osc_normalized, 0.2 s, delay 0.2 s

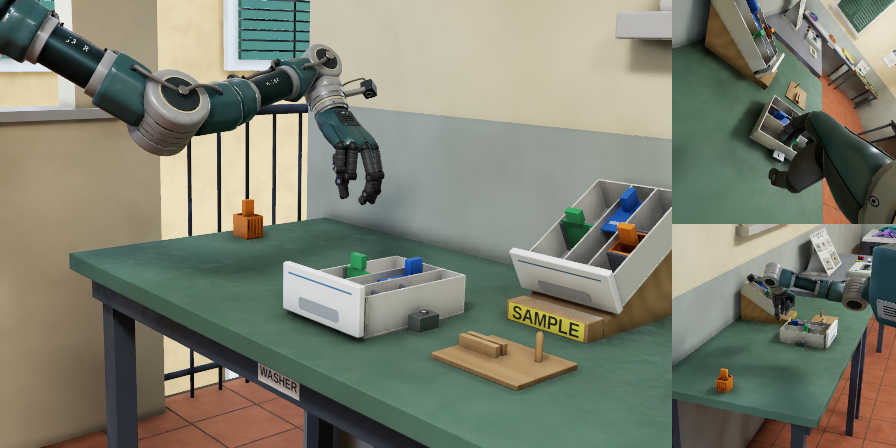R 660 -107 155, -3 -4 -100, 35 -94 3, 45, tips 15 17 124, 24 77 125, 7 77 126, -10 40 66, -21 39 60. Base. Camera 254 -1471 395, 26 94 -20, 97 -26 2

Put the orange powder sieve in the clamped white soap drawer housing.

[0.000, 0.005, 0.000, 0.000, 0.000, 0.000, 0.05, 0.000, 0.000, 0.000, 0.000, 0.000, 0.000, 0.000, 0.000, 0.000, 0.000, 0.000, 0.000, 0.000, 0.000, 0.000, -0.051, 0.133, 0.001]
